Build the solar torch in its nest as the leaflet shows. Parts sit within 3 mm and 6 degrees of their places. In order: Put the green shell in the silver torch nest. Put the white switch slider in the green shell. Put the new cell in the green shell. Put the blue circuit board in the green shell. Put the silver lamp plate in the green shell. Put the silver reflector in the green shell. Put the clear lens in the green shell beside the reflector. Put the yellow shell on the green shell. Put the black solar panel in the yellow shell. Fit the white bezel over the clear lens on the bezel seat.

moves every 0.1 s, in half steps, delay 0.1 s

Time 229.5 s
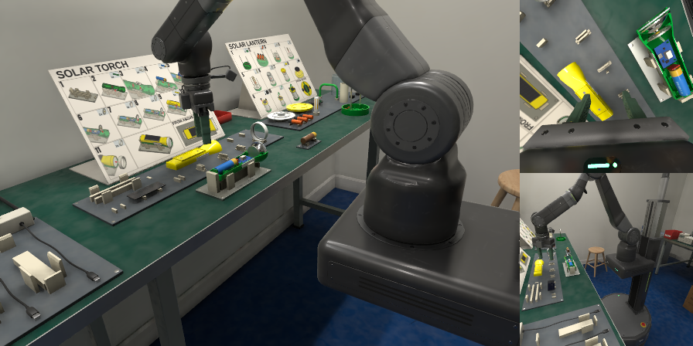C524 R460576474500600500542500409058e504455422

R471508508500468502500
R474510506500468502500
R474512506500466500500
R474516506502464500500
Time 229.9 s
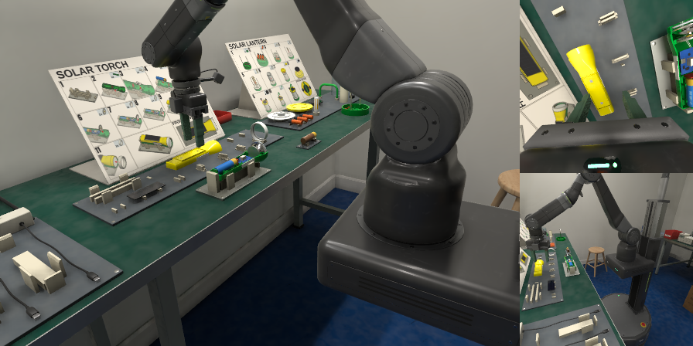C524 R454578476500600500563500422058e500459424

R476522505500466500500
R484524503500476500500
R494524502500488502500
R500522500
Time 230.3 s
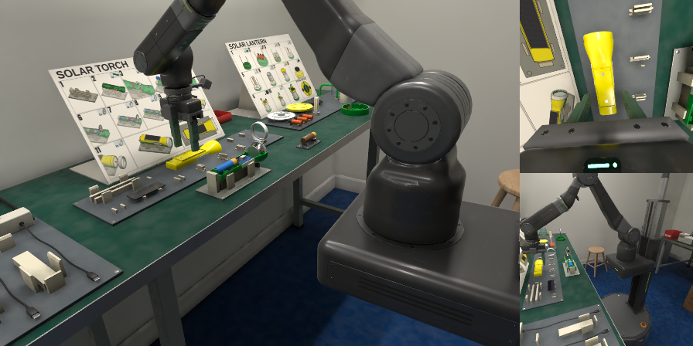C524 R448583477501600500579499439058e495464425

R502520500
R500518500
R500514498
R500512498
